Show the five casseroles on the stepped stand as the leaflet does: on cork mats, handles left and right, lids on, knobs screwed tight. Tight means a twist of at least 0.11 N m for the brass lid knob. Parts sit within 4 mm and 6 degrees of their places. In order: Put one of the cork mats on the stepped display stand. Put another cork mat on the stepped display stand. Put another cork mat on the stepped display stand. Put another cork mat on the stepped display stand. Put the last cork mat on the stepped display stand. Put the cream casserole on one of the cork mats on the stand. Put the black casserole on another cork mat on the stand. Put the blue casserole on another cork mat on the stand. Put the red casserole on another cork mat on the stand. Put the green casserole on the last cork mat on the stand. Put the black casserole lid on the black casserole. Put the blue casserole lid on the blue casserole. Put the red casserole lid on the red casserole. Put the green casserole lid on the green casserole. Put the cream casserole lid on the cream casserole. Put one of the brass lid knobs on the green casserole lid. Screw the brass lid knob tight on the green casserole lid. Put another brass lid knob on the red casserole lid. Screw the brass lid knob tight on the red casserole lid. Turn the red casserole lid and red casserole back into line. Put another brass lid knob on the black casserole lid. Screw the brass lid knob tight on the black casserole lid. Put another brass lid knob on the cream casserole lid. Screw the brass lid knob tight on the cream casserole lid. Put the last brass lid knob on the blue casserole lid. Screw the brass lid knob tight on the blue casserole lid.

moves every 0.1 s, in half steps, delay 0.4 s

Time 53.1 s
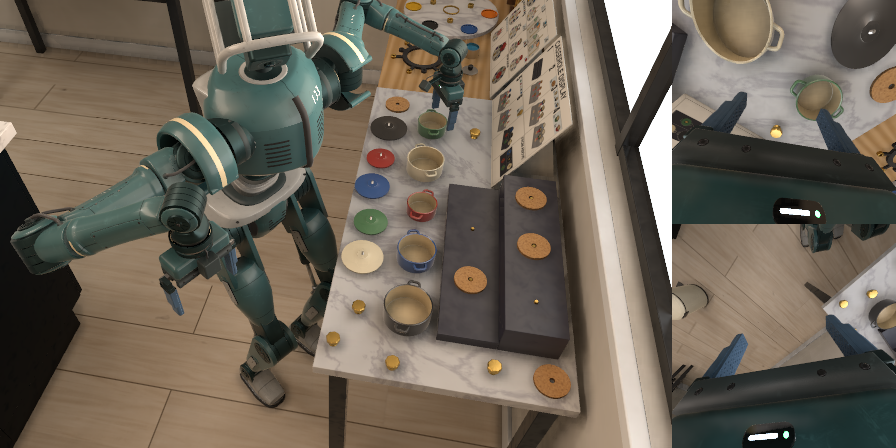C548 R444721402500600501567499574110e377699409 L578778601501600499468501595098e510707631

L464510581500488500500e464496496
L458514580500490500500e472474497
Re500500500 L451518575500492500500e482450497
L443522571502494500500e489444496
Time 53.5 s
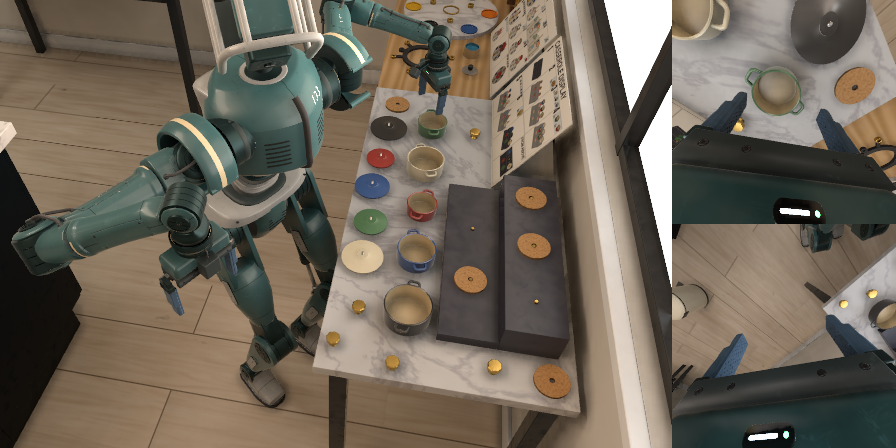C548 R444721402500600501567499574110e377700409 L571780621501600500458501591098e498707631

Re503506496 L441526563502496500500e493450495
L453540547e509466497
L472552532500498500500e526484502
Re500498502 L489548516e534492504
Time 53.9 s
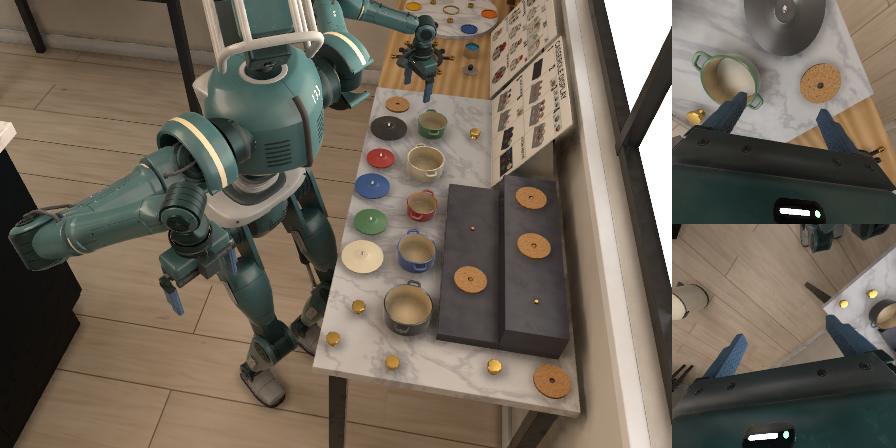C548 R444721403500600501567499574110e376698410 L562783639501600499451501587098e491701630

L497540508e532496503
Re502506498 L500526500e524498502
L500514498e518494501
Re502506498
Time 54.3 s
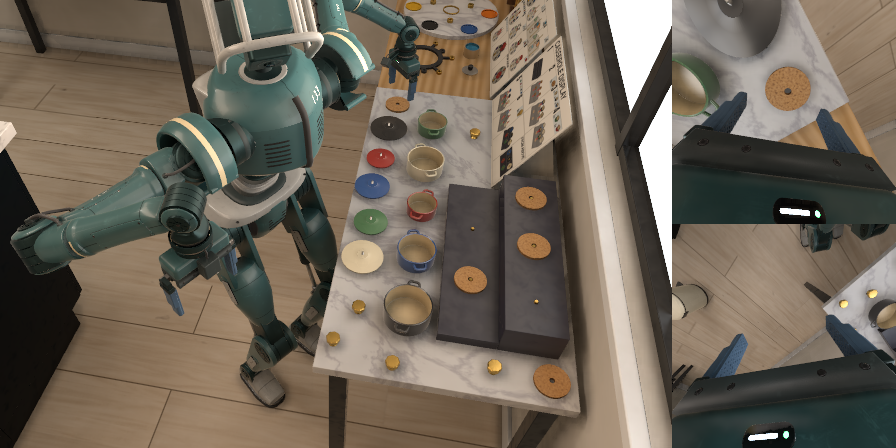C548 R444721402500600501567499574110e376698410 L552792649501600499449501586098e493694629

hold
L500500500
hold
hold
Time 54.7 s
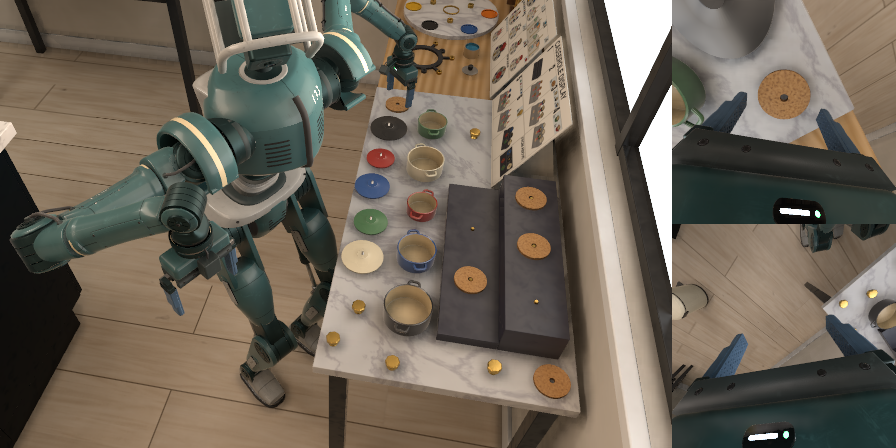C548 R444721402500600501567499574110e376698410 L552798650501600500449501586098e499693630

L498512500
L498522500
L500528498
L500530498
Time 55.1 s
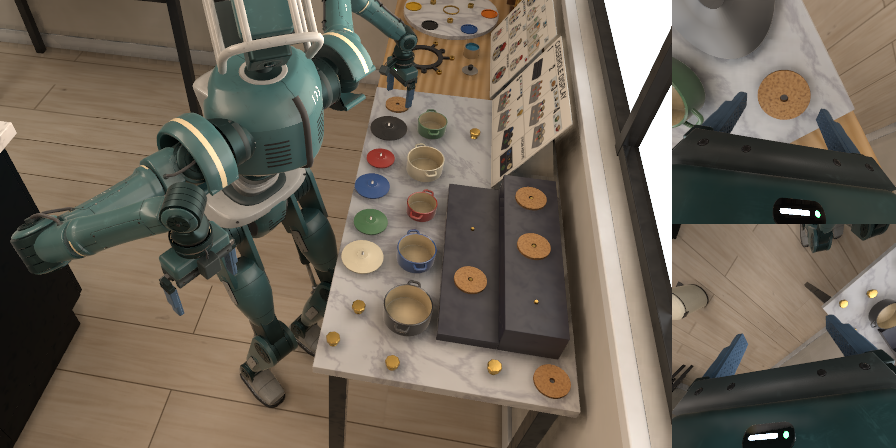C548 R444721402500600501567499574110e377699410 L551798650501600500449501586098e499693630

L500522498
L498510498
hold
hold
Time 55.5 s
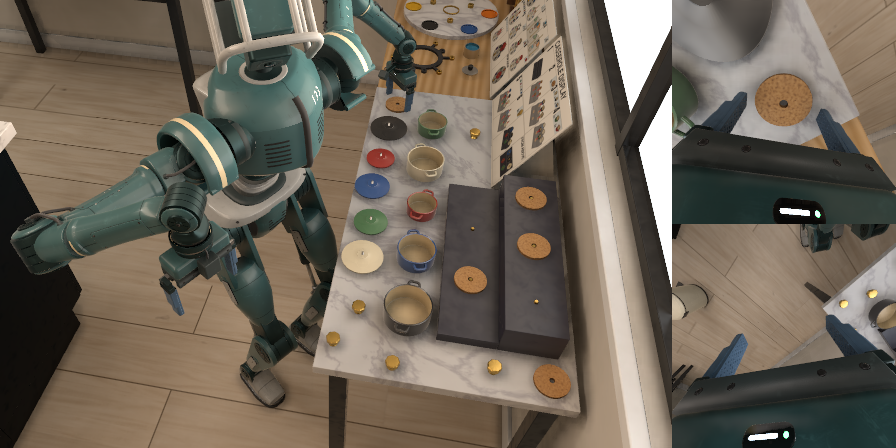C548 R444721402500600501567499574110e377699410 L551803650501600500449501586098e500696630

hold
L500500500500500500497
L500500500500500500497
L500500500500500500497
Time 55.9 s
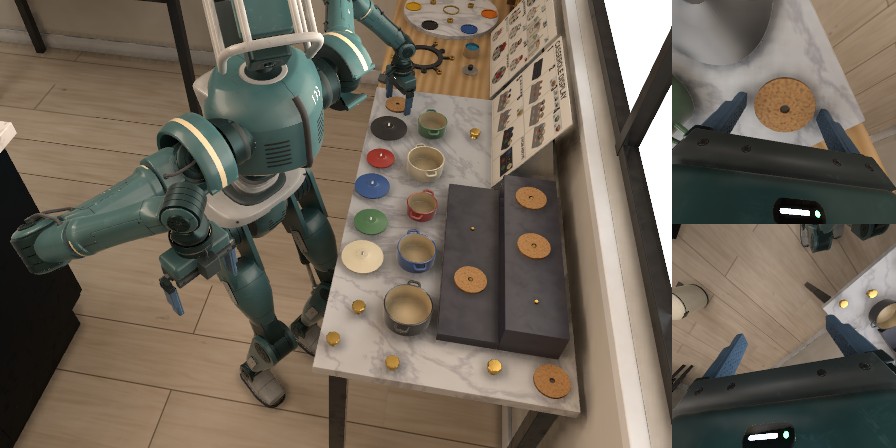C548 R444721402500600501567499574110e377699410 L551805650501600500449501586098e501697630

L500500500500500500497
hold
L500500500500500500497
hold
L500500500500500500497
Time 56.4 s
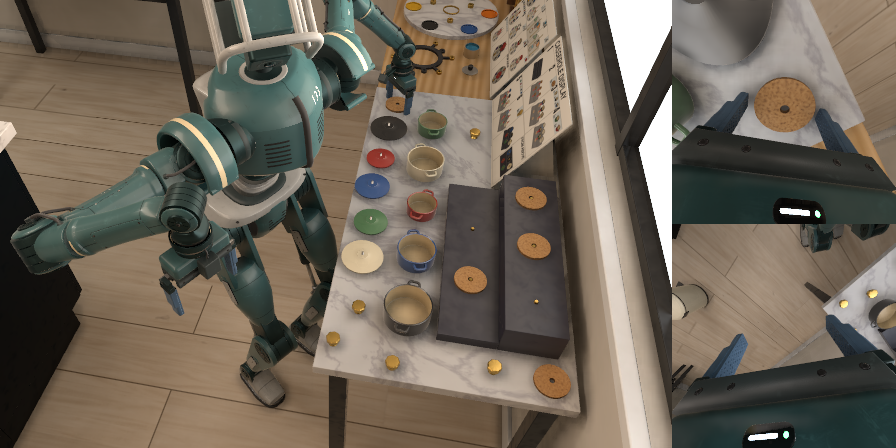C548 R444721402500600501567499574110e377699410 L551805650501600500449501586092e501697630

hold
L500500500500500500497
hold
L500500500500500500497
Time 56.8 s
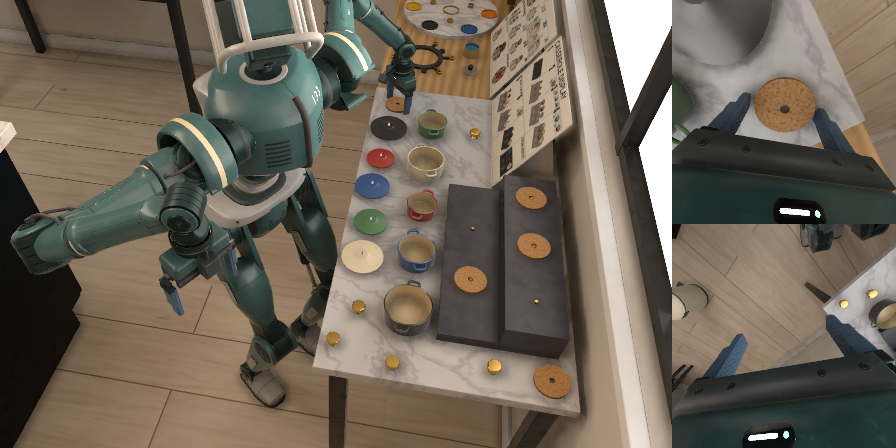C548 R444721402500600501567499574110e377699410 L551805650501600500449501586086e501697630

hold
L500500500500500500497
hold
L500500500500500500497
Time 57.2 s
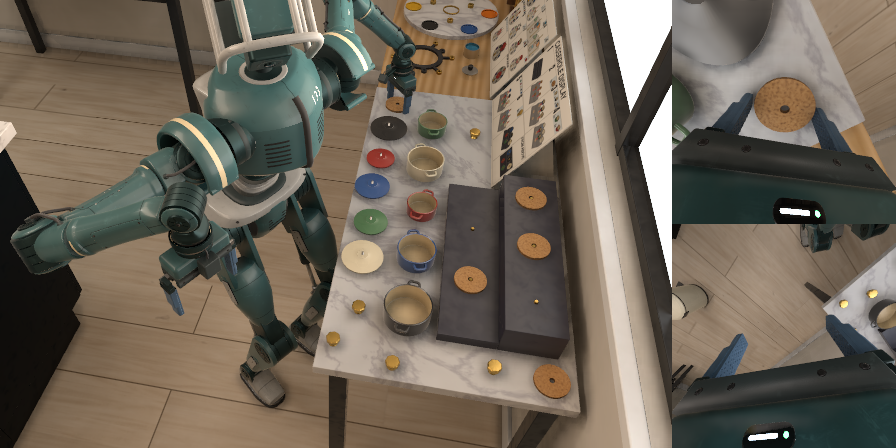C548 R444721402500600501567499574110e377699410 L551805650501600500449501586080e501697630

hold
L500500500500500500497
hold
L500500500500500500497
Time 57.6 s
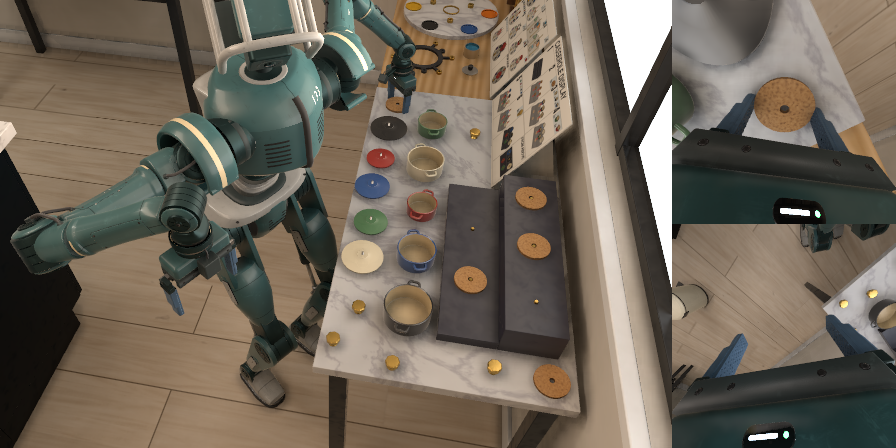C548 R444721402500600501567499574110e377699410 L551805650501600500449501586075e501697630

L500500500500500500497
L500500500500500500497
L500500500500500500497
L500500500500500500497
L500500500500500500497
L500494502500500500497
L500482502500500500497
L500464502500500500497
L500448500500500500497
L501432496500500500497e498440489
L503418492500500500497e507420483
L514420478500504500500e512422480
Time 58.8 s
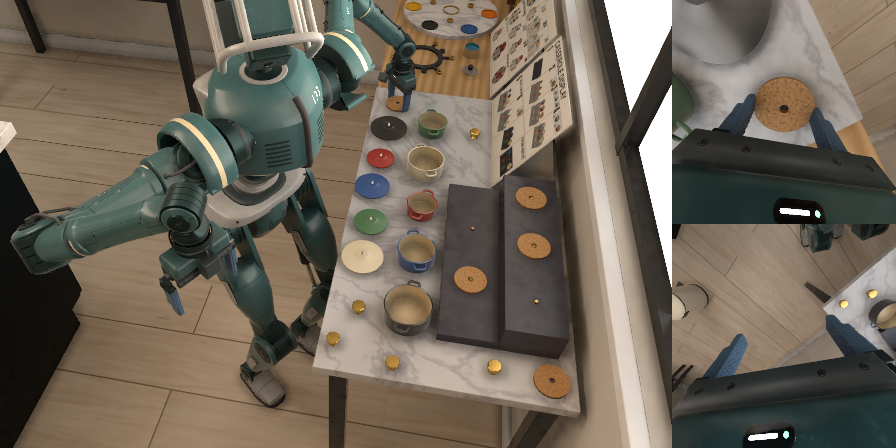C548 R444721402500600501567499574110e377699410 L551804650501600500449501586074e500696630

Re502506498 L525434458500508500500e512440480
L535456439500510500497
L543478426498512500497
L546494421498514500500
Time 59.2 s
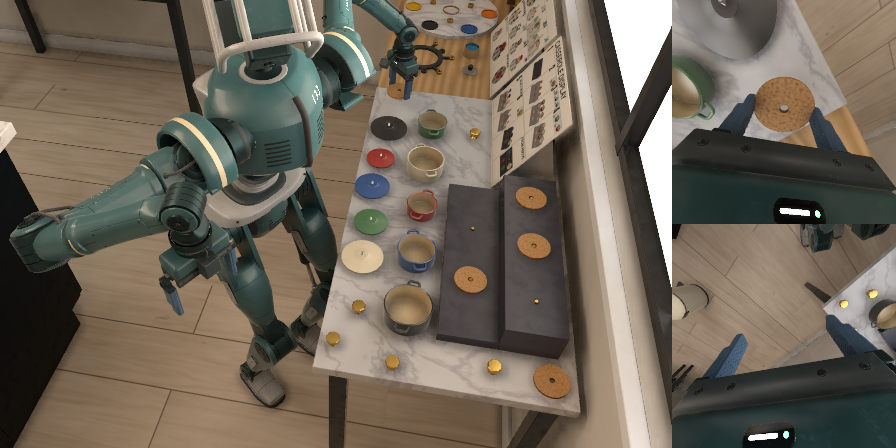C548 R444721402500600501567500574110e376698410 L551789649501600500449500586074e499684628

L546496419500514500500
L544494418500514500497
L546492419500514500500
L551492417500514500500
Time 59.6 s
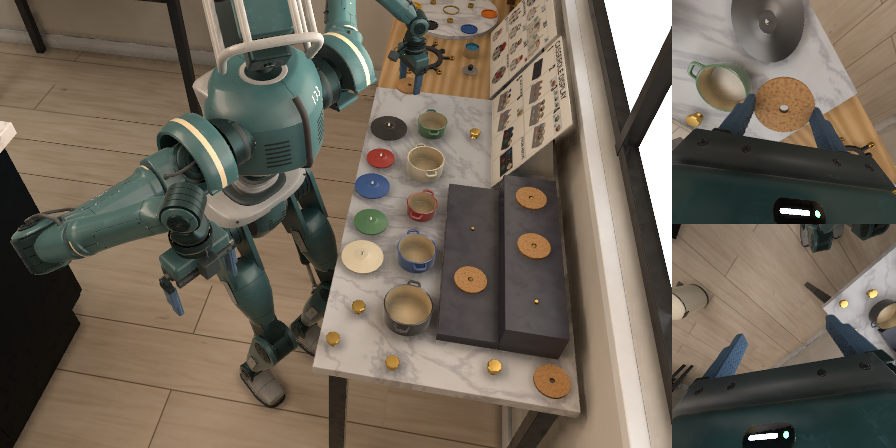C548 R444721402500600501567499574110e377699410 L559779637501600500455500590074e503673624

L551492417498514500500
L550496419498514500500
L548498421500514500500
L542500420500514500500e549524496
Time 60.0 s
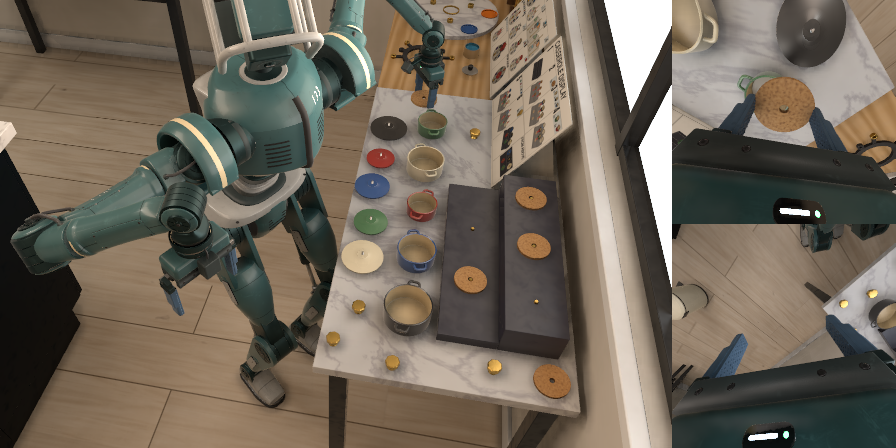C548 R444721402500600501567499574110e377699410 L569777619501600500465500594074e513671622

L536498419498514500497e545528498
L529498416498512500497e546526494
L519502412500512500497e548528490
L512506405500512500500
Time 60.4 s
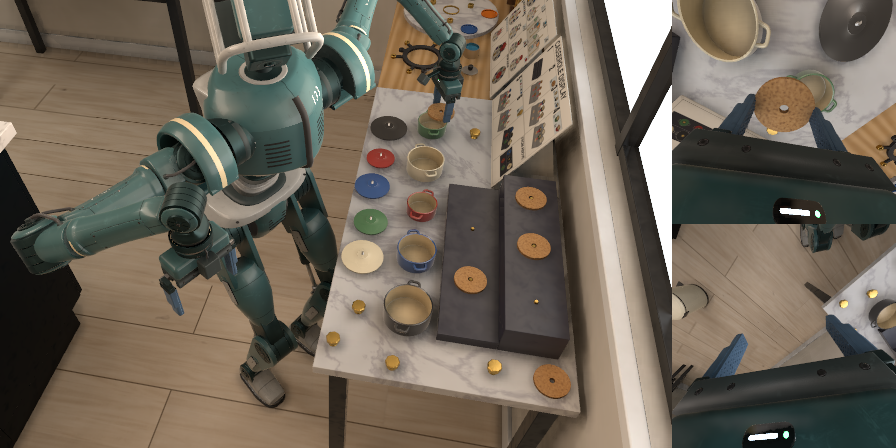C548 R444721402500600501567499574110e377699410 L580776601501600500476500597074e525673621

L511504402500512498500
L508502406500512498500
L504502407498510500497
L504502407498510500497
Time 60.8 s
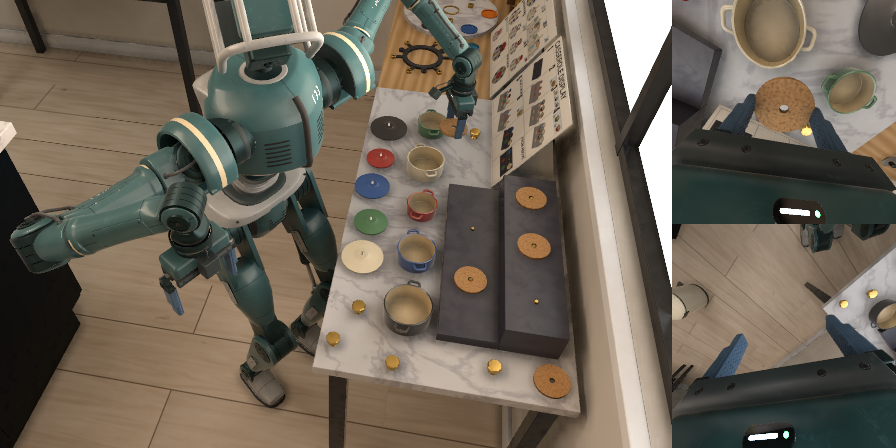C548 R444721402500600501567500574110e377699410 L586776582500600500485500599074e535679620

L508502408500512500500
L510504408500512500497
L510506406500510500497
L510504404500510500497
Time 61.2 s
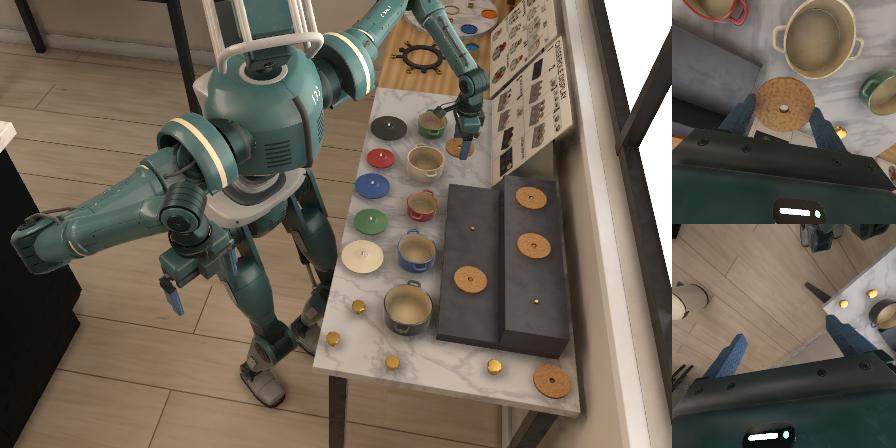C548 R444721402500600501567499574110e377699410 L587777561501600499494501600074e546689616

L510504404500512500497
L510504406500512500497
L510502406498510500497e541556424
Re500500500 L511512413498510500497
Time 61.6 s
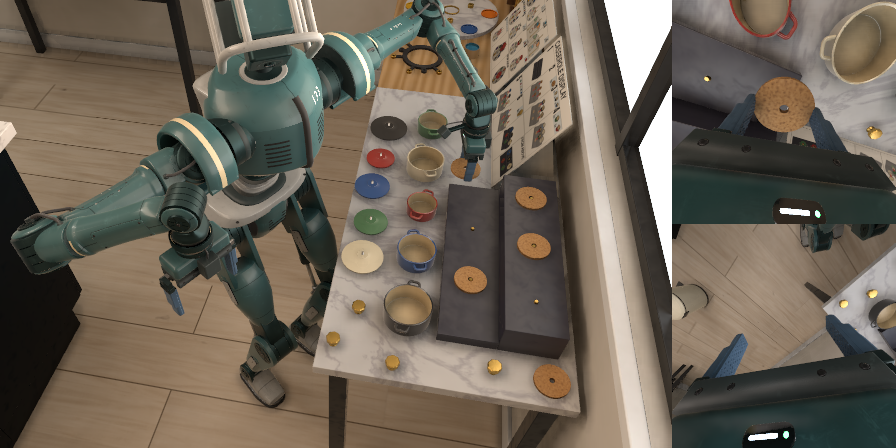C548 R444721402500600501567499574110e377699410 L589778541501600500502500600074e559705608

L509532422500510498497
L505550444500508498497
L503562470
L502560490498500500497
